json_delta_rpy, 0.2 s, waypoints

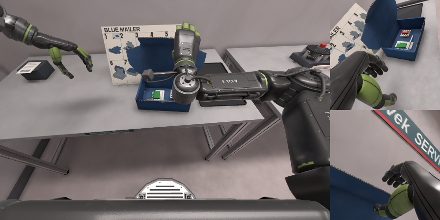R 553 -46 1115, 91 0 -41, 41 -11 91, 53, tips 15 13 125, 21 80 125, 4 80 125, -12 81 121, -28 83 109. L 492 323 1042, -17 -16 -97, -64 77 -2, 52, tips 15 -14 125, 21 -80 125, 4 -80 125, -12 -81 122, -27 -82 109. Base. Head 0 52. Camera 98 2 1312, 61 0 -79, 0 -100 0

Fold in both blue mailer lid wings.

{"right": {"position": {"x": -3.7, "y": -18.0, "z": 1.3}, "rotation": {"roll": 4.1, "pitch": 6.5, "yaw": 1.7}, "thumb": {"thumb_x": 0.1, "thumb_y": 0.1, "thumb_z": 0.0}, "index": {"index_x": 0.1, "index_y": -0.7, "index_z": 0.1}, "ring": {"ring_x": 0.2, "ring_y": 0.0, "ring_z": -0.3}, "little": {"little_x": 0.0, "little_y": 0.2, "little_z": 0.0}}, "left": {"position": {"x": 13.0, "y": -13.1, "z": 8.8}, "rotation": {"roll": -3.0, "pitch": 1.7, "yaw": 4.5}, "thumb": {"thumb_x": 0.1, "thumb_y": -0.1, "thumb_z": 0.0}, "index": {"index_x": 0.0, "index_y": 0.1, "index_z": 0.0}, "ring": {"ring_x": 0.0, "ring_y": 0.2, "ring_z": 0.0}}, "base": {"forward": 0.0, "left": 0.1, "turn_left": 0.0}}
